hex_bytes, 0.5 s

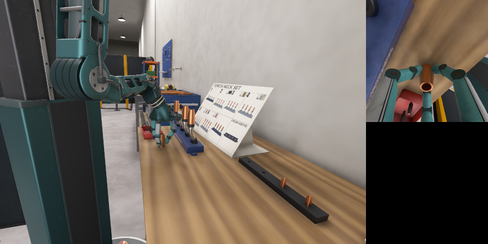R -80 259 645, 0 100 0, -94 0 -35, 24, tips 0 -21 152, 17 10 152, -17 10 152. Base. Camera 283, 1 26 97, 100 -4 0

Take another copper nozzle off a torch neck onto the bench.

7FF8017EE80380179CC1F8007388218E889083F723884840800800800
